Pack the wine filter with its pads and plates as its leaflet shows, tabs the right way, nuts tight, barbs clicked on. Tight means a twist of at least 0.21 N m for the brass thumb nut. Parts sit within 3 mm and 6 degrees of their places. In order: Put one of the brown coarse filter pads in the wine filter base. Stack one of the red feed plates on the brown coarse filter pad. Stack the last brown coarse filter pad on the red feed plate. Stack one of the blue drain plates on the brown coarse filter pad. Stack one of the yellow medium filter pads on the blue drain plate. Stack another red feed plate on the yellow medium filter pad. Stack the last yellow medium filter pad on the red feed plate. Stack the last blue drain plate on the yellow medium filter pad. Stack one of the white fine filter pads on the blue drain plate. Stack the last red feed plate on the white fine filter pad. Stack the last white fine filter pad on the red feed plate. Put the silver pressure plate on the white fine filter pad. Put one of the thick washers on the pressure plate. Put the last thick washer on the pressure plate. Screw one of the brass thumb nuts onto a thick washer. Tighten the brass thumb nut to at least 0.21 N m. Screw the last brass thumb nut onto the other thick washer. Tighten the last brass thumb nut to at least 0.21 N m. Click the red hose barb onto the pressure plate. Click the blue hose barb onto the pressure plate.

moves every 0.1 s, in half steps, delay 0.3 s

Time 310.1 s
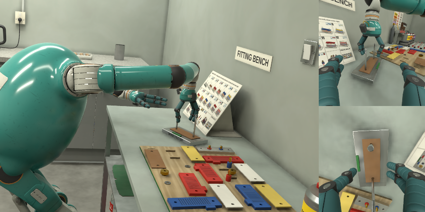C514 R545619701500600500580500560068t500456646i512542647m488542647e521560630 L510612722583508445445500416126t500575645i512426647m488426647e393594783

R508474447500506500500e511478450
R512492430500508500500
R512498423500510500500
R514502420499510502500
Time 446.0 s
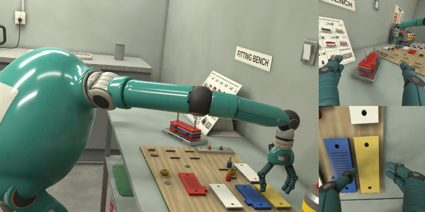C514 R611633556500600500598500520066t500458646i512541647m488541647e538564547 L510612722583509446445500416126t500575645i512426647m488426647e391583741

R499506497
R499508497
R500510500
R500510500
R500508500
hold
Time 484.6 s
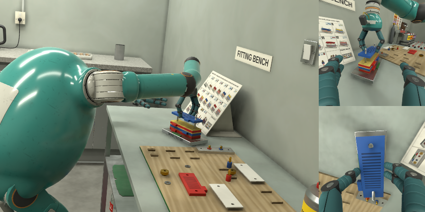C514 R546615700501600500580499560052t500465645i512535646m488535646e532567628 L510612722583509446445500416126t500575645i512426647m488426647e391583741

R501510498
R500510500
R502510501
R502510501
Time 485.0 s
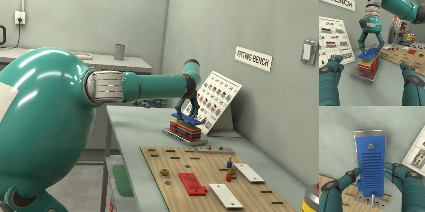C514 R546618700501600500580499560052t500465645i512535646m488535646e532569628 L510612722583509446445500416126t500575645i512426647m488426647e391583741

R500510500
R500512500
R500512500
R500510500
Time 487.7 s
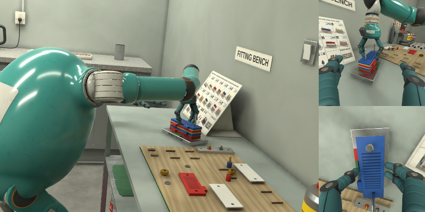C514 R546624701501600500580499560057t500463646i512537646m488537647e532572627 L510612722583509446445500416126t500575645i512426647m488426647e391583741

hold
R500492500
R500482500t500499500i500501500m500501500
R501466498
R499454497t500498500i500502500m500502500
R498440499
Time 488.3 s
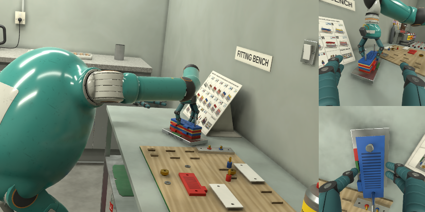C514 R546623701501600500580499560062t500460645i512539646m488539646e532572627 L510612722583509446445500416126t500575645i512426647m488426647e391583741

R500434500t500498500i500502500m500502500
R503442493
R503456480498502499500
R506474464498504499500
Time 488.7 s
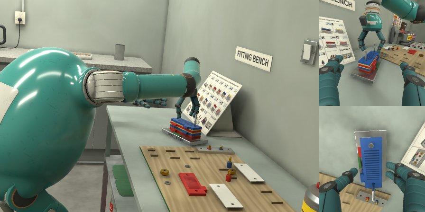C514 R546613700501600500580499560065t500458645i512541646m488541646e532567628 L510612722583509446445500416126t500575645i512426647m488426647e391583741

R507490449499506502500
R511502432501506503500
R515504418499506502500e540502414
R516504410499508502500e537486405
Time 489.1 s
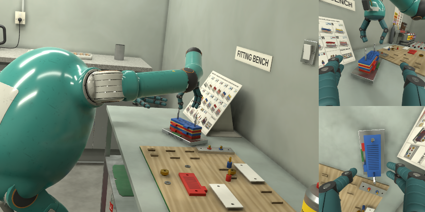C514 R546603696502600499581499559067t500457645i512542646m488542646e534563625 L510612722583509446445500416126t500575645i512426647m488426647e391583741

R515504405499508502500
R513504404499508502500
R513508406499508502500e515494405
R512512408499508502500
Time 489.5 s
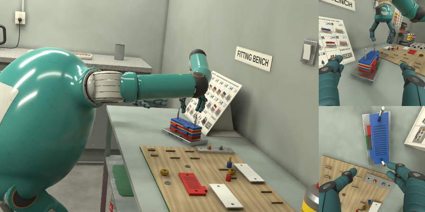C514 R549604679501600500584500554068t500457645i512542646m488542646e542563607 L510612722583509446445500416126t500575645i512426647m488426647e391583741

R514512409500508500500
R513514411500510500500
R511512410499510502500
R512514408499508502500
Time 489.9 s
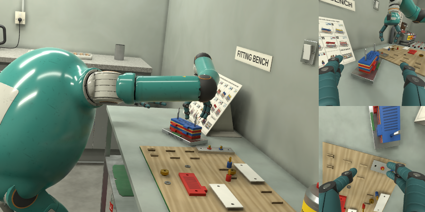C514 R552606659500600500587500549068t500457645i512542646m488542646e546561586 L510612722583509446445501416126t500575645i512426647m488426647e391583741

R512516408500508500500
R513516406500510500500
R513514406499510502500
R513512406499508502500
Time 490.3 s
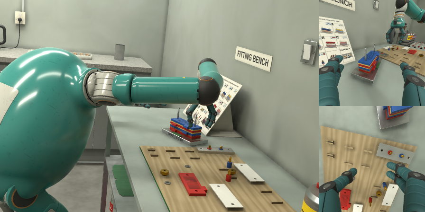C514 R555609639500600500590500543068t500457645i512542646m488542646e544559566 L510612722583509446445500416126t500575645i512426647m488426647e391583741

R513514406500508500500t500501500
R515514407500510500500
R515514407498510499500
R513512404497508501500
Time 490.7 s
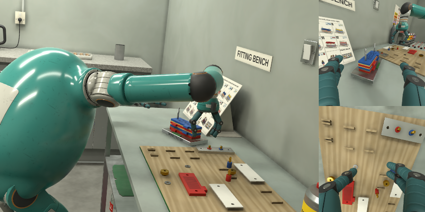C514 R557612619500600500593500537068t500457645i512542646m488542646e536552547 L510612722583509446445500416126t500575645i512426647m488426647e391583741

R513512404499508502500
R515514405500510500500
R515516405500510500500i500499500m500499500e453470467
R515516407500510500500
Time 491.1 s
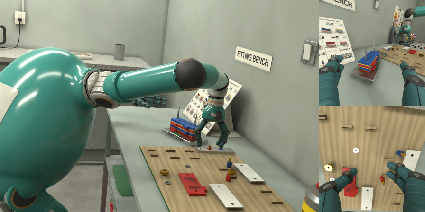C514 R560615598500600499595500531067t500458645i512542646m488542646e525541535 L510612722583509446445500416126t500575645i512426647m488426647e391583741

R515514407500508500500
R513518406500506500500
R511522410500506500500
R510530418
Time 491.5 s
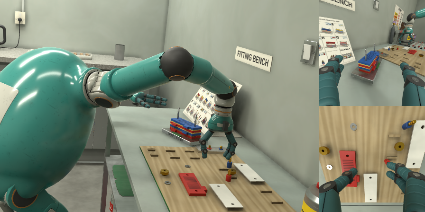C514 R564618578500600500597500524067t500458645i512541646m488541646e515534528 L510612722583509446445500416126t500575645i512426647m488426647e391583741

R511532427
R510530440
R507524453
R505516470
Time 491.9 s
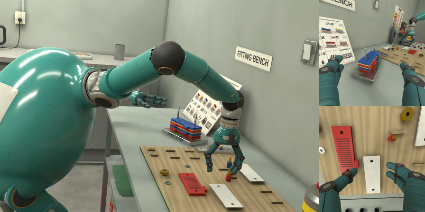C514 R566623559499600500598501520066t500458645i512541646m488541646e509531525 L510612722583509446445500416126t500575645i512426647m488426647e391583741

R503510482
R501506492
hold
hold
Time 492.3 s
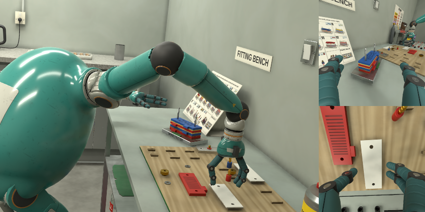C514 R568628548499600500598501520066t500458645i512541646m488541646e509531524 L510612722583509446445500416126t500575645i512426647m488426647e391583741

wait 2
R502502501
R502508501
R502510501
R502510501
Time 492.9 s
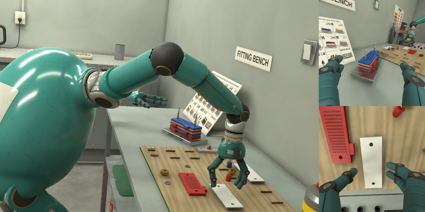C514 R568629547500600500598501520066t500458645i512541646m488541646e509532524 L510612722583509446445500416126t500575645i512426647m488426647e391583741

R501510503499500497500
R501510503
R501510503
R500510500
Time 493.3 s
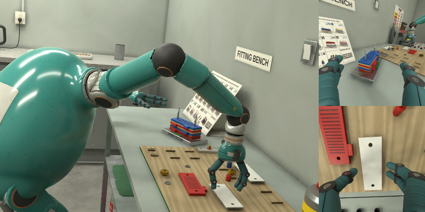C514 R569631547500600500598500520066t500458645i512541646m488541646e510532525 L510612722583509446445500416126t500575645i512426647m488426647e391583741

R500512500
R500512500
R500510500
R501508498
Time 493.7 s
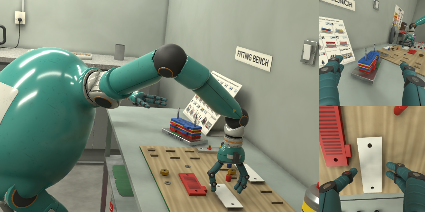C514 R569633548501600499598500520066t500458645i512541646m488541646e511533525 L510612722583509446445500416126t500575645i512426647m488426647e391583741

R501510498
R500510500
R499508502
R500506500
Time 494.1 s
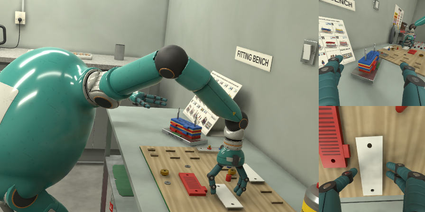C514 R569636548501600499598500520066t500458645i512541646m488541646e512533526 L510612722583509446445500416126t500575645i512426647m488426647e391583741

R500504500
R500504500
hold
R500502500
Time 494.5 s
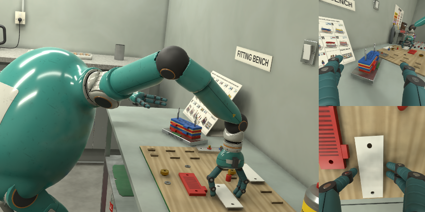C514 R569637548501600499598500520066t500458645i512541646m488541646e513534526 L510612722583509446445500416126t500575645i512426647m488426647e391583741

R500502500
R500504500
hold
R500500500
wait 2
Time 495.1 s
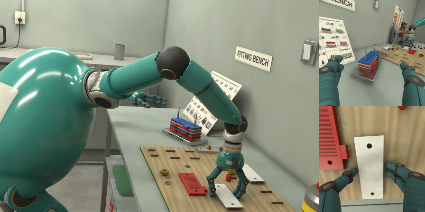C514 R569638548501600499598499520066t500458645i512541646m488541646e513534526 L510612722583509446445500416126t500575645i512426647m488426647e391583741

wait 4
R500498500t500504500i500496500m500496500
Rt500505500i500495500m500495500
Rt500505500i500495500m500495500
Rt500505500i500495500m500495500
Rt500505500i500495500m500495500
Rt500505500i500495500m500495500
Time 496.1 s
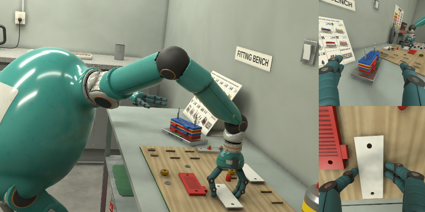C514 R569638548501600499598500520059t500461646i512537646m488537646e513534526 L510612722583509446445500416126t500575645i512426647m488426647e391583741

Rt500502500i500499500m500499500
Rt500506499i500497500m500497500
Rt500510498i500494499m500494499
Rt500511498i500493499m500492499
Ri500491499m500491499
Rt500510498
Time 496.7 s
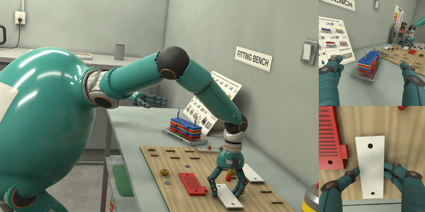C514 R569638548501600499598500520053t500465646i512535647m488534647e513534526 L510612722583509446445500416126t500575645i512426647m488426647e391583741

R500496500
R500490500
R500482500
R500476500
R500472500
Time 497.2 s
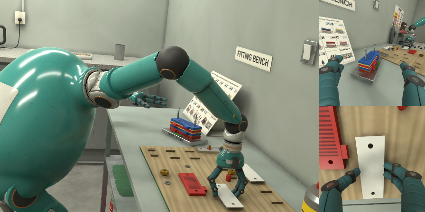C514 R569637548501600499598500520051t500465645i512534647m488534647e513534526 L510612722583509446445500416126t500575645i512426647m488426647e391583741

R500472500
R499470502
R500468506
R497468514500498500500
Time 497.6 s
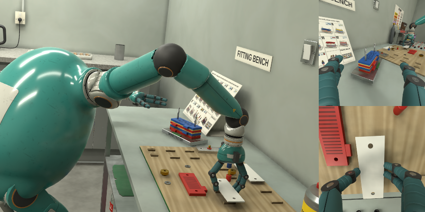C514 R569632548501600499598499520051t500465645i512534647m488534647e511532525 L510612722583509446445500416126t500575645i512426647m488426647e391583741

R496472522
R495480530499496502500
R494486538
R492488548502494501500
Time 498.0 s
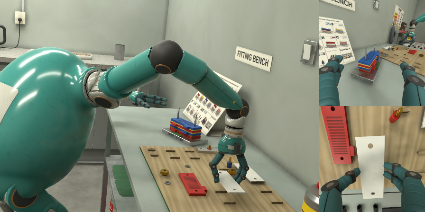C514 R568625550501600499598499521051t500465645i512534647m488534647e508530525 L510612722583509446445500416126t500575645i512426647m488426647e391583741

R492488555502494501500
R491488563500494500500
R490488571500492500500
R488488577500492500500
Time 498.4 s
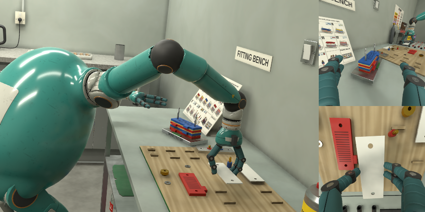C514 R567622559500600500597500524051t500465645i512534647m488534647e509530525 L510612722583509446445500416126t500575645i512426647m488426647e391583741

R487488583502492501500
R489488584500492500500
R491486584500492500500
R489486584502492501500
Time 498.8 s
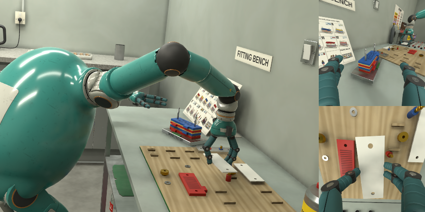C514 R564619574500600499596500529051t500465645i512534647m488534647e513532528 L510612722583509446445500416126t500575645i512426647m488426647e391583741

R491486584502492501500
R489484584500492500500
R489484584500492500500
R487484583500492500500
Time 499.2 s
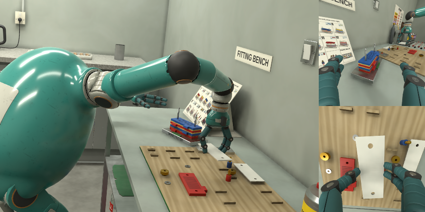C514 R562616593500600500594500535051t500465645i512534647m488534647e521537532 L510612722583509446445500416126t500575645i512426647m488426647e391583741

R490484582500492500500
R488484581500492500500
R485484582502490501500e540536563
R486484580500490500500
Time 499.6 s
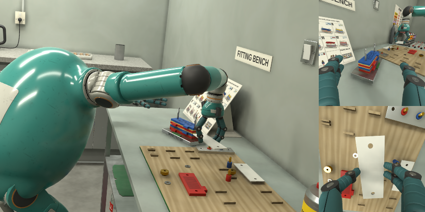C514 R560613611500600500591500541051t500465645i512534647m488534647e531547540 L510612722583509446445500416126t500575645i512426647m488426647e391583741

R491484580500492500500
R488488581500492500500
R485486582500492500500
R483486583500492500500
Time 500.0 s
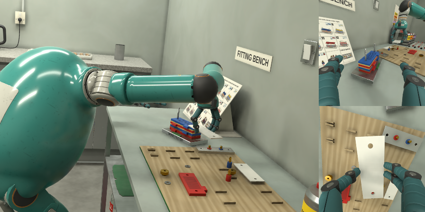C514 R557609628500600500588500547051t500465645i512534647m488534647e540555554 L510612722583509446445500416126t500575645i512426647m488426647e391583741

R485486584501492498500
R487490583501492498500e507506582
R487492583502494501500
R486492585502496501500
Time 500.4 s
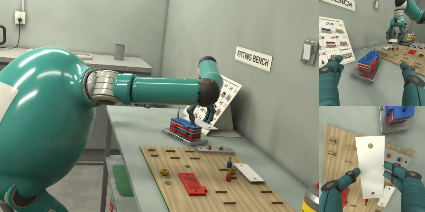C514 R554606646500600500585501552051t500465645i512534647m488534647e545562571 L510612722583509446445500416126t500575645i512426647m488426647e391583741

R486494585501496498500
R486498585501496498500
R486496585500496500500
R486498580500496500500
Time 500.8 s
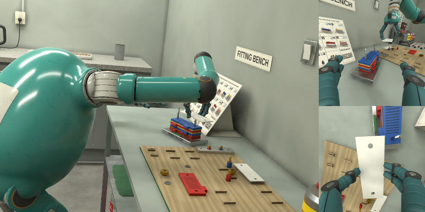C514 R551604665499600500583500556051t500465645i512534647m488534647e546563590 L510612722583509446445500416126t500575645i512426647m488426647e391583741

R488498575501496498500
R490498569
R491498561501498498500
R492498553500498500500
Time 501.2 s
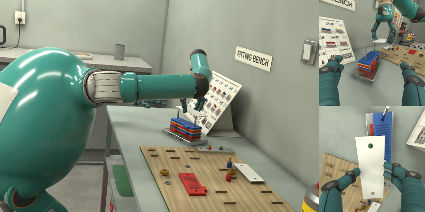C514 R548604682499600500581501558051t500465645i512534647m488534647e542564608 L510612722583509446445500416126t500575645i512426647m488426647e391583741

R493498545502498501500
R495502535503498499500
R496508526501498498500
R497512518
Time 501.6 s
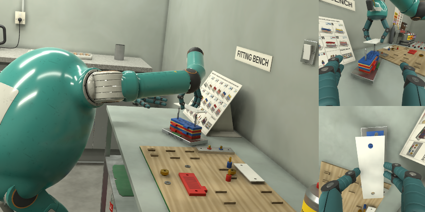C514 R546603695499600499581501559051t500465645i512534647m488534647e535562622 L510612722583509446445500416126t500575645i512426647m488426647e391583741

R498516512
R500514504
R502512501
hold
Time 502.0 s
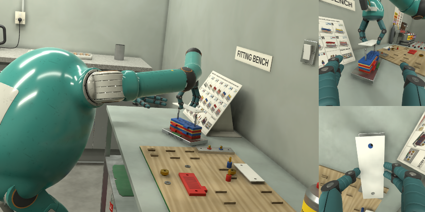C514 R545605700500600500580500560051t500465645i512534647m488534647e531562628 L510612722583509446445500416126t500575645i512426647m488426647e391583741

hold
hold
hold
hold
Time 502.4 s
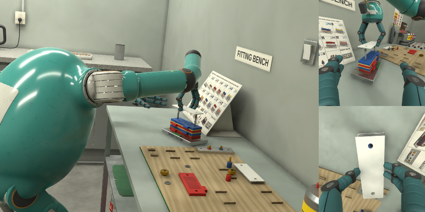C514 R545607701500600500580500560051t500465645i512534647m488534647e531564629 L510612722583509446445500416126t500575645i512426647m488426647e391583741

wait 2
R501502503
R501504503
R500504500
R500506500
R500506500
R500506500
R500504500
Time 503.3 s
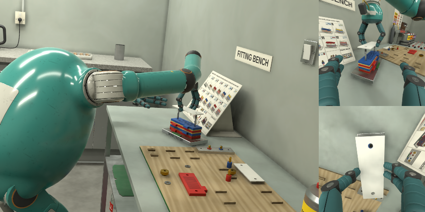C514 R546608701500600500580500560051t500465645i512534647m488534647e531564629 L510612722583509446445500416126t500575645i512426647m488426647e391583741

R500504500
R500504500
R502504501
R500506500
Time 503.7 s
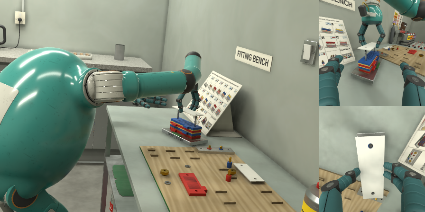C514 R546609701500600500580500560051t500465645i512534647m488534647e531564629 L510612722583509446445500416126t500575645i512426647m488426647e391583741

R500508500
R500508500e501498498
R500508500
R500508500
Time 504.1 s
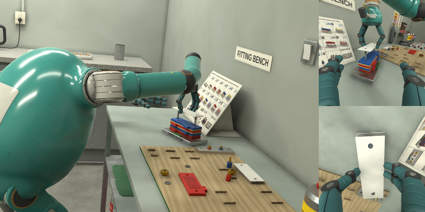C514 R546610701500600500580500560051t500465645i512534647m488534647e531565629 L510612722583509446445500416126t500575645i512426647m488426647e391583741

R500510500
R500508500
R500508500
R500506500
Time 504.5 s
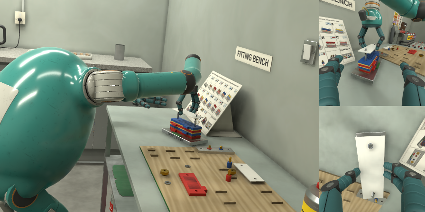C514 R546612701500600500580500560051t500465645i512534647m488534647e532565628 L510612722583509446445500416126t500575645i512426647m488426647e391583741

hold
hold
hold
hold
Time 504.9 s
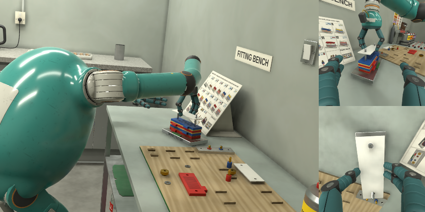C514 R546613701500600500580500560051t500465645i512534647m488534647e532566628 L510612722583509446445500416126t500575645i512426647m488426647e391583741

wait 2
R500502500
hold
R497504501
R497506501
R500508500
R500506500
R500506500
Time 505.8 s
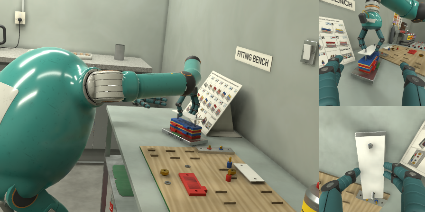C514 R546614701500600500580500560051t500465645i512534647m488534647e532566628 L510612722583509446445500416126t500575645i512426647m488426647e391583741

R500508500
R500510500
R500510500
R500510500
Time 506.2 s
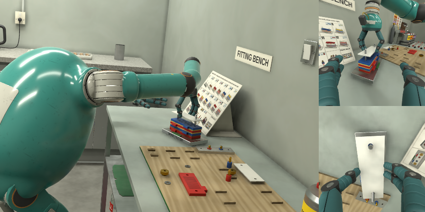C514 R545615701500600500580500560051t500465645i512534647m488534647e532567628 L510612722583509446445500416126t500575645i512426647m488426647e391583741

R500510500
R501510498
R501508498
R501508498
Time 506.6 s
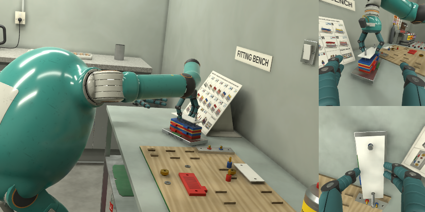C514 R545617701500600500580500560051t500465645i512534647m488534647e532568628 L510612722583509446445500416126t500575645i512426647m488426647e391583741

R500510500
R500510500
R500510500
R502510501
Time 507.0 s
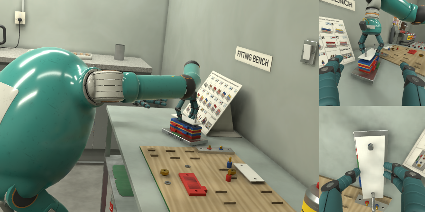C514 R545619701500600500580500560051t500465645i512534647m488534647e532570628 L510612722583509446445500416126t500575645i512426647m488426647e391583741

R502510501
R500508500
R500506500
R500504500
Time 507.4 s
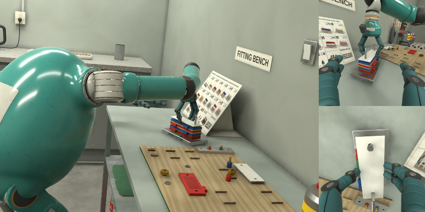C514 R546622701500600500580500560051t500465645i512534647m488534647e532571628 L510612722583509446445500416126t500575645i512426647m488426647e391583741

hold
R500504500
hold
hold
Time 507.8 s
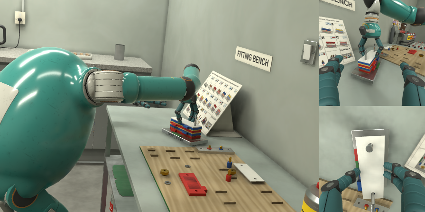C514 R546623701500600500580500560051t500466645i512534647m488534647e532571628 L510612722583509446445500416126t500575645i512426647m488426647e391583741

R500500500
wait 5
Rt500506499i500495499m500495499
Rt500501500i500499500m500499500
Rt500499500i500501500m500501500
Rt500498500i500503500m500503500
Rt500497500i500504500m500504500
Rt500495500i500505500m500505500
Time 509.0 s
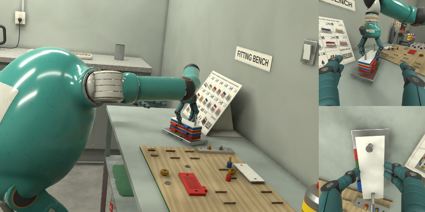C514 R546623701500600500580500560054t500464646i512535647m488535647e532571628 L510612722583509446445500416126t500575645i512426647m488426647e391583741

Rt500496500i500503500
Rm500502500
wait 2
R500492500
R500482500t500499500i500501500m500501500
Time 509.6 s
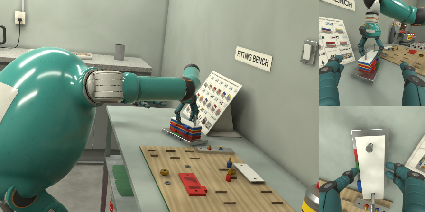C514 R546623701500600500580500560063t500459645i512539647m488540647e532571628 L510612722583509446445500416126t500575645i512426647m488426647e391583741

R499466502
R499456502t500498500i500502500m500502500
R499444502i500502500
R500440496i500502500m500502500
R500444489500498500500t500499500
